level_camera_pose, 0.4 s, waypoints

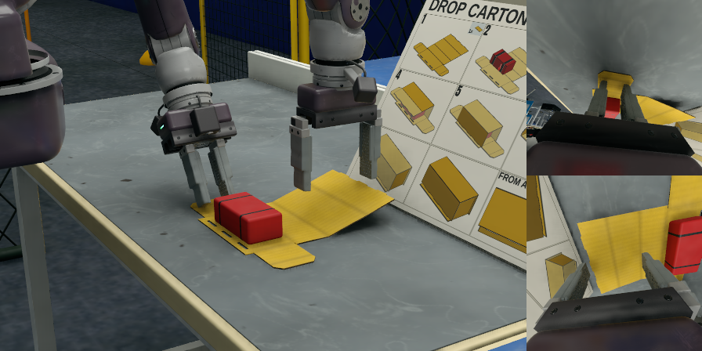R 85 363 1114, -2 100 -1, -88 -2 -48, 94. L -80 397 1144, 24 86 -44, 88 -1 48, 27. Base. Camera 416, -1 31 95, 100 3 0
R521591529498600499412498452094 L480599536524586456588499548027 B500500500

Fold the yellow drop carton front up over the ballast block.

R523593529497600499412497452094 L480600536524587456588499548026
